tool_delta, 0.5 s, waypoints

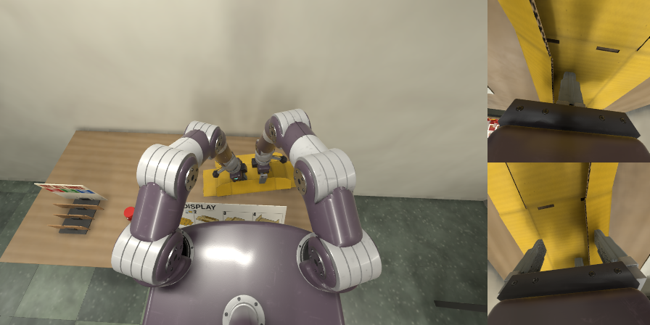R 80 868 461, -1 100 4, 11 4 -99, 94. L 0 896 441, 34 94 4, -8 -2 100, 0. Base. Camera 915, 0 86 51, 100 0 0

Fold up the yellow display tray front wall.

R500501496502500500500 L505495511502500499500 B500500500
